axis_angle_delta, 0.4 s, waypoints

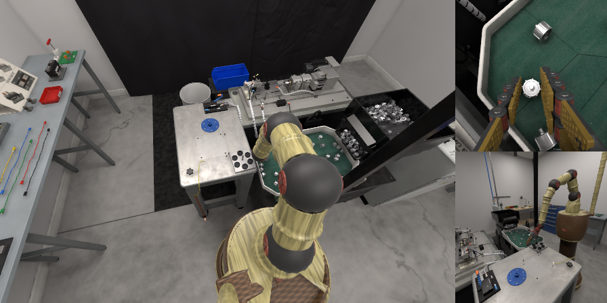R 560 -263 -22, 35 -41 -84, -76 -66 0, 26. Base. Camera 44 167 1036, 50 -17 -85, -32 -95 0

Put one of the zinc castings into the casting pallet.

position: 0.4 2.1 10.2; rotation: 0.03 -0.23 -0.97 0.7; gripper: 0.0
base: 0.0 0.0 0.0
